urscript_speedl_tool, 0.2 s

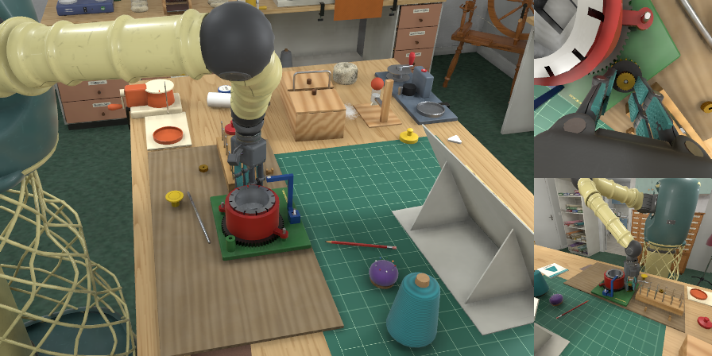R -44 852 1147, 0 100 0, -70 0 72, 33. Base. Camera 919, 0 58 81, 100 0 0

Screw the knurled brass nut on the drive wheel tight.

speedl(in_tool([0.001, 0.022, 0.001, 0.00, 0.00, -1.42]), a=5)
rq_move(181)
set_base([0.000, 0.000, 0.00])
